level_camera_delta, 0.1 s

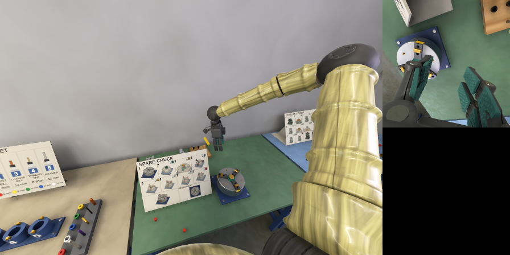R 182 569 624, 22 97 -9, 32 2 95, 56. Base. Camera 833, 0 57 82, 100 0 0

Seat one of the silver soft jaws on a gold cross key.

R446502540504520506500 B500500500
